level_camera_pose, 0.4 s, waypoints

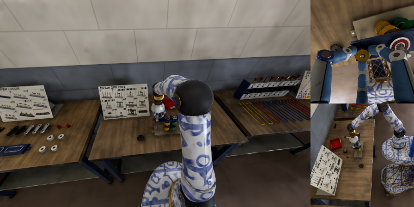R 18 586 479, 0 100 0, 80 0 -60, 25, tips 0 -20 146, 18 11 146, -17 11 146. Base. Camera 1622, 0 68 73, 100 0 0
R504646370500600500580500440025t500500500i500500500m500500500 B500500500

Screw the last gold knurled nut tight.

R504646370500600500597500474031t500495500i504502500m496502500
